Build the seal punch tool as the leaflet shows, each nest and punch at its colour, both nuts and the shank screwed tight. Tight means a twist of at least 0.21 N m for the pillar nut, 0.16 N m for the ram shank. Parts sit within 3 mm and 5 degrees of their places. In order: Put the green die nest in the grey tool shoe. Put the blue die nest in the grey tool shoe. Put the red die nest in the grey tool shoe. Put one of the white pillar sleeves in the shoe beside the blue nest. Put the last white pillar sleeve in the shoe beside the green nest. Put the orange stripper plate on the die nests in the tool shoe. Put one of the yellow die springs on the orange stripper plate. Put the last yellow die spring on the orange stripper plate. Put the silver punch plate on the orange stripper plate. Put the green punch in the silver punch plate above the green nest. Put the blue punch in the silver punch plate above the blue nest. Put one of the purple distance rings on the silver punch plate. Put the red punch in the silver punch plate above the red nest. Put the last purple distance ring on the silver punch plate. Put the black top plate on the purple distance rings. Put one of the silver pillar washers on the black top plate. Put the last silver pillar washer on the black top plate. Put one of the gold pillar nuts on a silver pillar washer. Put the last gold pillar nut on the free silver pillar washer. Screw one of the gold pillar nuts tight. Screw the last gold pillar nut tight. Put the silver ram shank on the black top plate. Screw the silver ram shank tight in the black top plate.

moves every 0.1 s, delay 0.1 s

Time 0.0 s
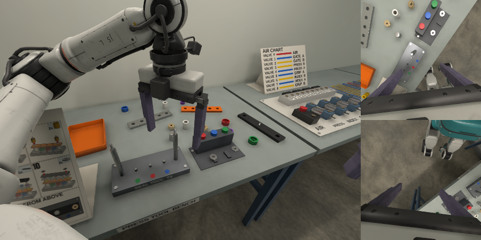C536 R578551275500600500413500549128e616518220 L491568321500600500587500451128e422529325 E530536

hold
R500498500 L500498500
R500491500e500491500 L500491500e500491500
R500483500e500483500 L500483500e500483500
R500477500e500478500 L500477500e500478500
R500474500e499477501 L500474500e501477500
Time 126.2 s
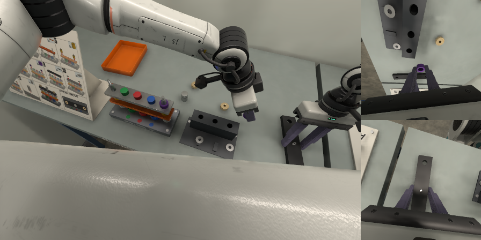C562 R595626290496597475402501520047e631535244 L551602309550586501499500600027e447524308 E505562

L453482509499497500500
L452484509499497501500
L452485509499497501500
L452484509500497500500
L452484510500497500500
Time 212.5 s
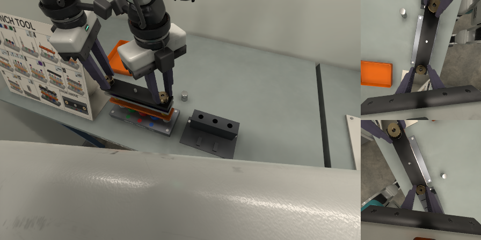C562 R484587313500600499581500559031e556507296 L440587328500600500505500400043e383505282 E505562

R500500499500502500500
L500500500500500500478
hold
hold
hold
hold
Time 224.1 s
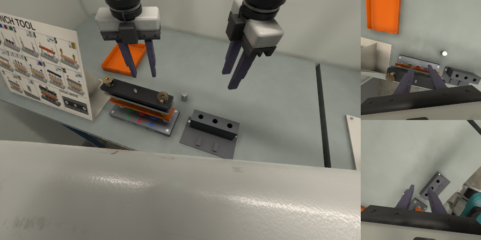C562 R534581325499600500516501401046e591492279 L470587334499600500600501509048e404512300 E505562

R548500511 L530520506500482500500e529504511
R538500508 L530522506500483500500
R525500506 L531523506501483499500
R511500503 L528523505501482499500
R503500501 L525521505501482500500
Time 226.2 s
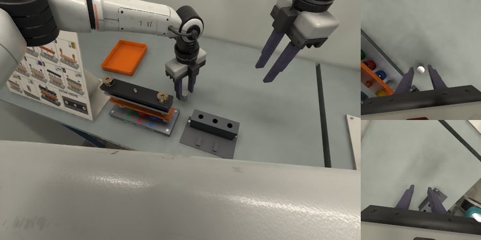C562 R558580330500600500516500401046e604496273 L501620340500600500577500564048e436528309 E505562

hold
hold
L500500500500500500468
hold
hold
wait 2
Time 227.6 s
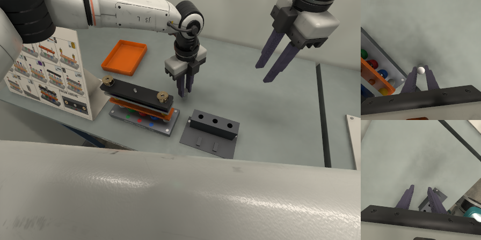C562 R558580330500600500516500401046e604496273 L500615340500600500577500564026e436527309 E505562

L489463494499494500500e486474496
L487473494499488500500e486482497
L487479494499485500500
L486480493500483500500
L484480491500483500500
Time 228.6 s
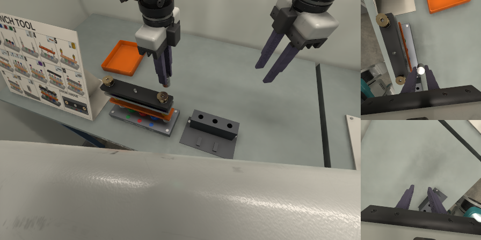C562 R558581330500600500516500401046e604496273 L484588332500600500535500594026e417508303 E505562

L483484491499483500500
L482485491499483500500
L480485489500483500500e481488487
L477486488500483500500e480488485
L478489489499483500500
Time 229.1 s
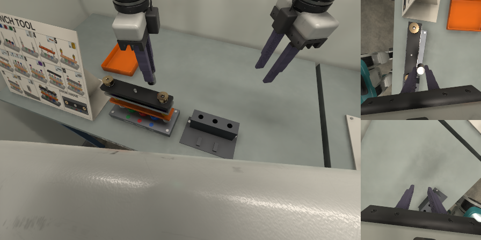C562 R558581330500600500516500401046e604496273 L473579326501600500503500600026e406502297 E505562

L481493490499483501500
R500500500 L484496492500483501500
L487497494500485500500
L490501495500491500500
L492505496
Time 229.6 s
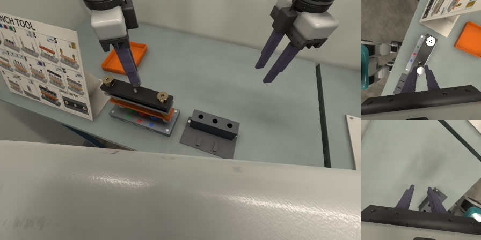C562 R558581330500600500516500401046e604496273 L464576322501600500473500596026e397500290 E505562

L495504498500499500500
L498502499
hold
hold
hold
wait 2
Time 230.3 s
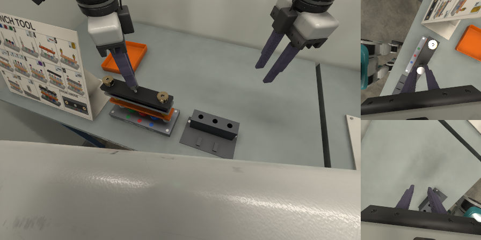C562 R558581330500600500516500401046e604496273 L462578321501600500471500596026e394501289 E505562

L499503499
L499506499500500501500
L499508499
L500508500
L500507500
L500505500
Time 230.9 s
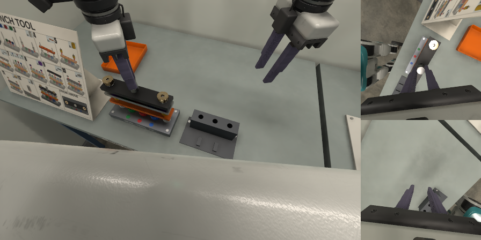C562 R558581330500600500516500401046e604496273 L462581320500600500471500596026e394502290 E505562

L500503500
hold
hold
L500501500500522500500e500502501
L500501500500544500500
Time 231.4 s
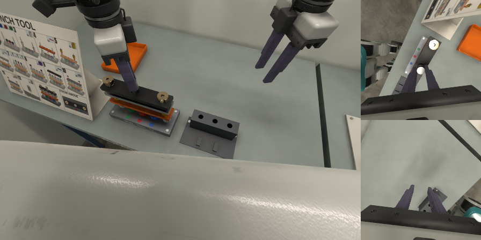C562 R558581330500600500516500401046e604496273 L462583321500600500475500597026e395502290 E505562

L500501500500552500500
L500501500500553500500e498507502
L500501500500553500500
L500501500500552500500
L500501500500552500500e499506502
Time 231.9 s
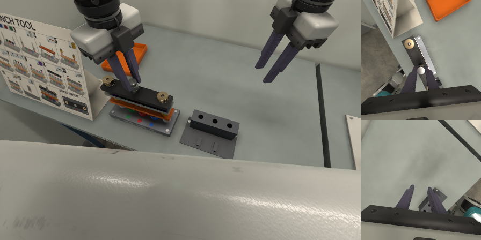C562 R558581330500600500516500401046e604496273 L462583321500600500567500574026e393506291 E505562

L500501500500553500500
L500501500500553500500
L500501500500552500500e499506502
L500501500500552500500
L500501500500553500500
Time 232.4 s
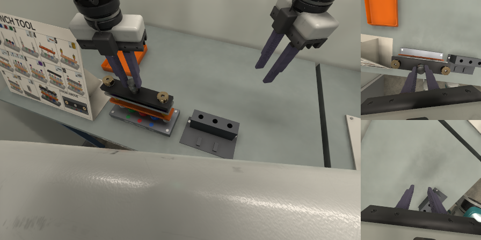C562 R558581330500600500516500401046e604496273 L462583320500600500599500484026e393510292 E505562

L500501500500553500500e499505501
L500502500500549500514
L500502500500530500512
L500501500500510500500
L500501500
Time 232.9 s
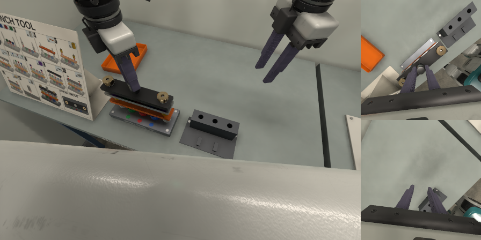C562 R558581330500600500516500401046e604496273 L462583320500600500560500420039e392513293 E505562

L500500500500496500500
L500500500500477500500
L500500500500457500500e501493499
L500500500500448500500
L500499500500447500500
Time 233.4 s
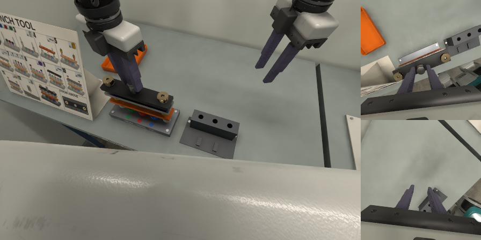C562 R558581330500600500516500401046e604496273 L462583320500600500588500453038e392512292 E505562

L500500500500447500500e502493499
L500500500500446500500
L500500500500446500500
L500500500500446500500e502492498
L500500500500446500500
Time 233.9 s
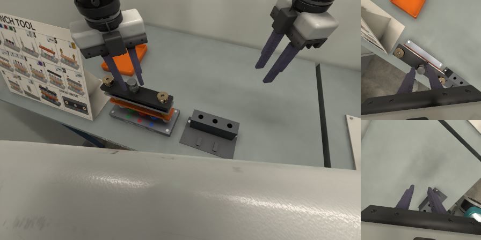C562 R558581330500600500516500401046e604496273 L462583320500600500586500550038e393509292 E505562

L500499500500447500500
L500500500500447500500e502492498
L500500500500446500500
L500500500500446500500
L500500500500446500500e502492498
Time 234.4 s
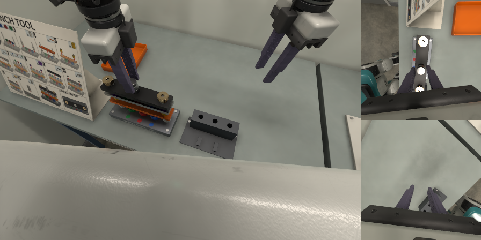C562 R558581330500600500516500401046e604496273 L462583320500600500502500600038e394504291 E505562

L500500500500447500500
L500500500500447500500
L501500500501446500500e503490497
L500500500500446500500
L500500500500447500500
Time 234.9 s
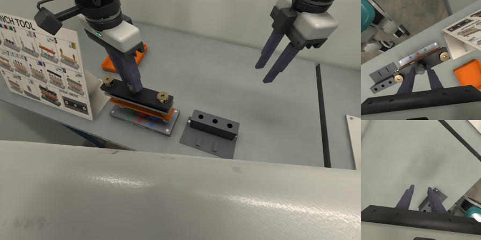C562 R558581330500600500516500401046e604496273 L462583320500600500416500554038e396500289 E505562

L500500500500447500500e505488496
L500500500500446500500
L500499500500446500500
L500500500500447500500
L500500500500447500500e503495499
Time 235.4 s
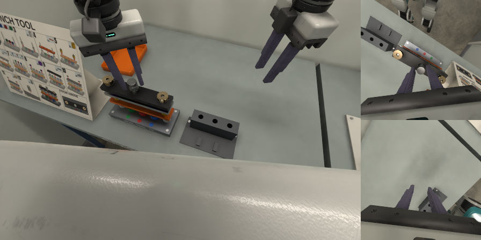C562 R558581330500600500516500401046e604496273 L462583321501600500410500456038e398494288 E505562

L500500500500446501500
L500500500500446501500
L500500500500446500500
L500500500500450500500
L500500500500469500500
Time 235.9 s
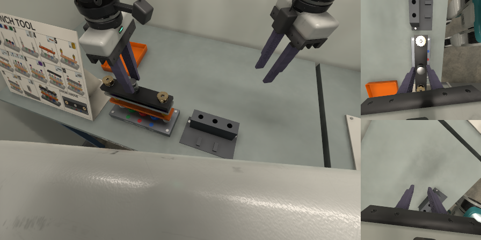C562 R558581330500600500516500401046e604496273 L462583321500600500490500401038e400490286 E505562

hold
hold
L499500500500500500478
hold
L500500500
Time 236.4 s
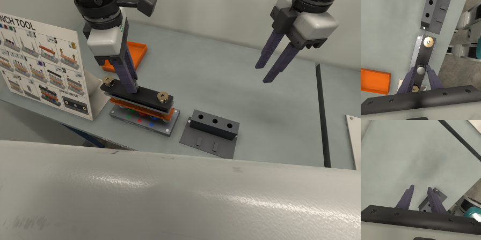C562 R558581330500600500516500401046e604496273 L462583321500600500508500400038e401488285 E505562

hold
hold
hold
L500500500500504500500
L500500500500523500500
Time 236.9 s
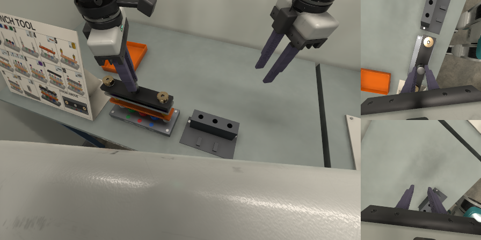C562 R558581330500600500516500401046e604496273 L462583321500600500507500400026e401488286 E505562

L500500500500543500500
L500500500500552500500
L500500500500554500500
L500500500500554500500
L500500500500553500500e496509503
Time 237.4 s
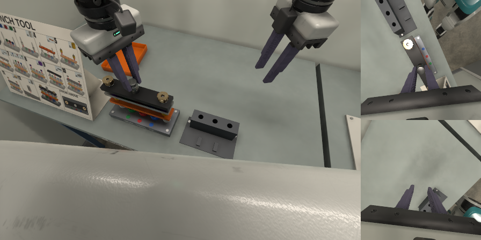C562 R558581330500600500516500401046e604496273 L462583320500600500430500428026e398494288 E505562

L500500500500553500500
L500500500500554500500
L500500500500554500500
L500500500500554500500e498508503
L500500500500554500500
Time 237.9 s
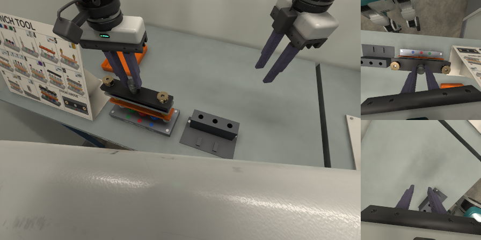C562 R558581330500600500516500401046e604496273 L462583320500600500402500522026e395500289 E505562

L500500500500554500500
L500500500500553500500e498507502
L500500500500553500500
L500500500500554500500
L500500500500554500500
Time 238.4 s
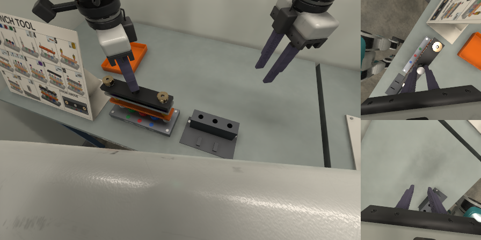C562 R558581330500600500516500401046e604496273 L462583320500600500468500595026e394504291 E505562

L500500500500554500500e499505502
L500500500500554500500
L500500500500553500500
L500500500500553500500
L500500500500554500500e499504501
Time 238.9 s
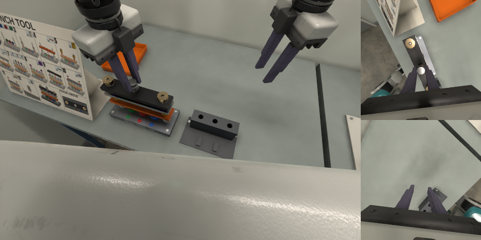C562 R558581330500600500516500401046e604496273 L462583320500600500564500577026e393508292 E505562

L500500500500554500500
L500500500500554500500
L500500500500554500500
L500500500500554500500e499504501
L500500500500553500500
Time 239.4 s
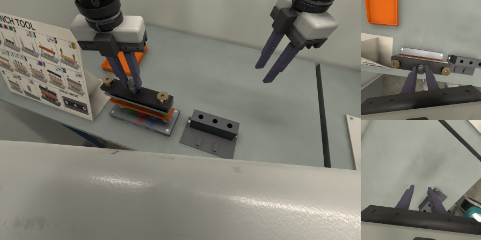C562 R558581330500600500516500401046e604496273 L462583320500600500599500485026e392512293 E505562

L500500500500553500500
L500500500500550500514e498504500
L500500500500531500512
L500500500500511500500
hold
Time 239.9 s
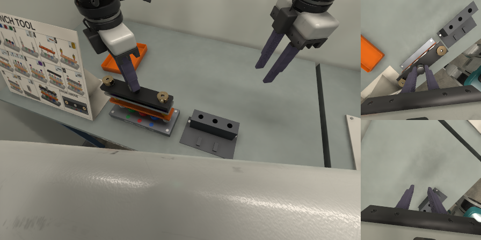C562 R558581330500600500516500401046e604496273 L462583320500600500560500420026e392514293 E505562

hold
hold
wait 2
L500500500500477500500
L500500500500455500500
L500500500500447500500e501493499
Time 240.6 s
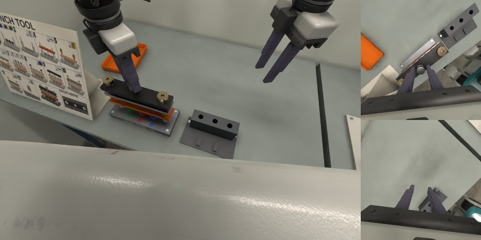C562 R558581330500600500516500401046e604496273 L462583320500600500570500429038e392514293 E505562

L500500500500446500500
L500500500500446500500
L500500500500447500500e501493498
L500500500500447500500
L500500500500446500500
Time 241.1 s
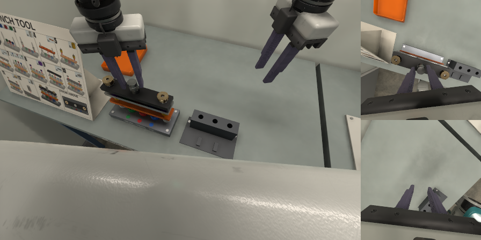C562 R558581330500600500516500401046e604496273 L462583320500600500598500522038e393511292 E505562

L500500500500446500500e501493499
L500500500500446500500
L500500500500446500500
L500500500500447500500e501493498
L500500500500447500500
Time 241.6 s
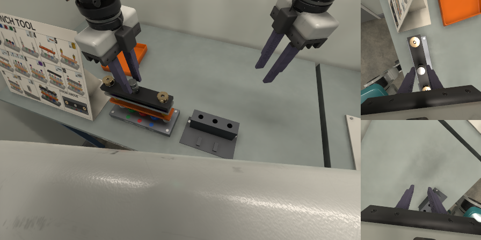C562 R558581330500600500516500401046e604496273 L462583320500600500532500595038e393508292 E505562

L501500500501446500500
L500500500501446500500e502491497
L500499500500447500500
L500500500500447500500
L500500500500446500500e502491497
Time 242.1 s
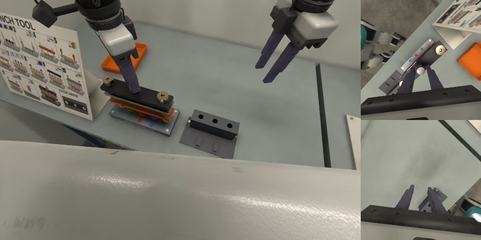C562 R558581330500600500516500401046e604496273 L462583320500600500436500577038e395503290 E505562

L500500500500446500500
L500500500500447500500
L500500500500447500500e503489497
L500500500500446500500
L500500500500446500500
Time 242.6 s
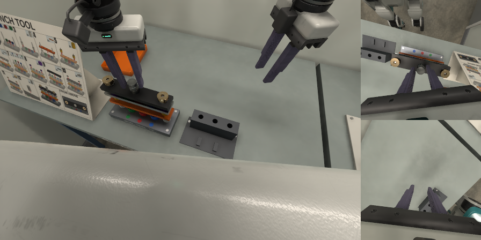C562 R558581330500600500516500401046e604496273 L462583320500600500401500486038e396498289 E505562

L500500500500446500500
L500499500500447500500e507487496
L500500500500447501500
L500500500500446500500
L500500500500450500500
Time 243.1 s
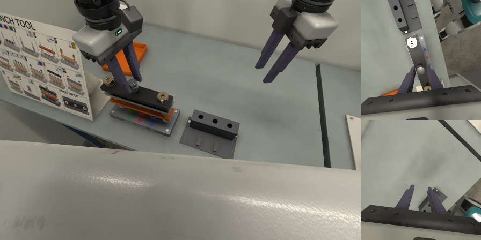C562 R558581330500600500516500401046e604496273 L462583321500600500461500408038e399492287 E505562

L500500500500469500500
hold
hold
L500500500500500500478
hold
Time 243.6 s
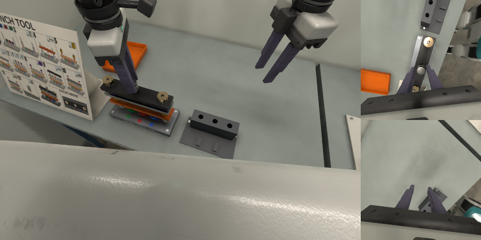C562 R558581330500600500516500401046e604496273 L462583321500600500508500400038e401489286 E505562

hold
hold
hold
L500500500
L500500500500504500500
L500500500500523500500
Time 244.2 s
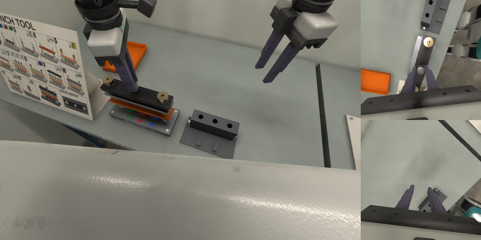C562 R558581330500600500516500401046e604496273 L462583321500600500508500400026e401489286 E505562

L500500500500543500500
L500500500500552500500e495510504
L500500500500553500500
L500500500500554500500
L500500500500554500500
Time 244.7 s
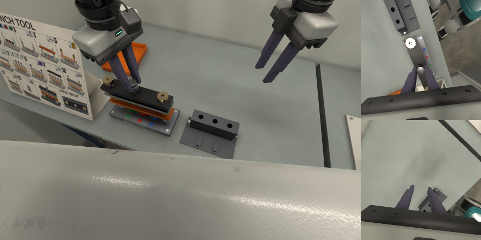C562 R558581330500600500516500401046e604496273 L462583320500600500438500421026e398494288 E505562

L500500500500553500500e496509503
L500500500500553500500
L500500500500554500500
L500500500500554500500
L500500500500554500500e498507502
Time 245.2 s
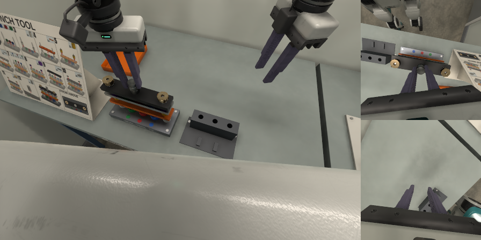C562 R558581330500600500516500401046e604496273 L462583320500600500401500512026e395500290 E505562

L500500500500554500500
L500500500500553500500
L500500500500553500500e498507502
L500500500500554500500
L500500500500554500500
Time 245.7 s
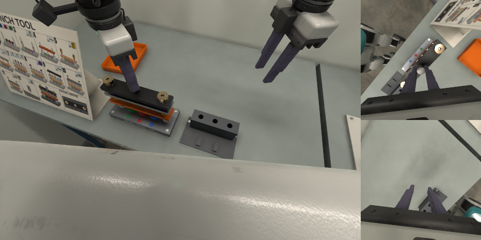C562 R558581330500600500516500401046e604496273 L462583320500600500458500591026e394504291 E505562

L500500500500554500500e499506502
L500500500500554500500
L500500500500554500500
L500500500500553500500e499505501
L500500500500553500500
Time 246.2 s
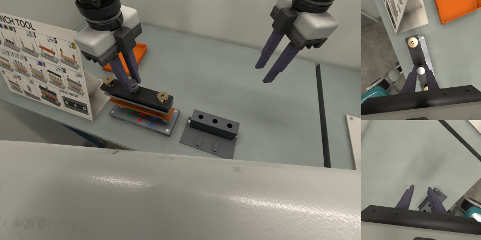C562 R558581330500600500516500401046e604496273 L462584320500600500556500583026e393509292 E505562

L500500500500554500500
L500500500500554500500
L500500500500554500500e499504501
L500500500500554500500
L500500500500554500500
